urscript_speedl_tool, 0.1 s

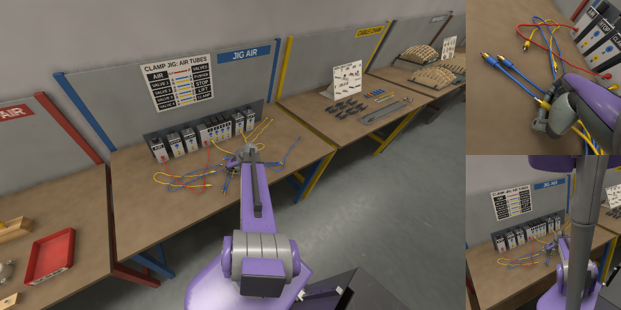R 1 841 621, 10 99 -9, -97 12 22, 1, tips 18 30 104, 19 56 103, 7 36 86, -9 31 78, -19 32 70. Base. Camera 838, 0 73 68, 100 0 0

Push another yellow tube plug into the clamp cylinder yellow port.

speedl(in_tool([0.000, 0.000, 0.000, 0.00, 0.00, 0.00]), a=5)
rq_move(255)
set_thumb([0.011, 0.062, -0.039])
set_index([0.010, -0.053, -0.041])
set_middle([0.000, -0.010, -0.010])
set_ring([0.000, 0.000, -0.010])
set_little([0.010, -0.010, -0.020])
set_base([0.000, 0.000, 0.00])
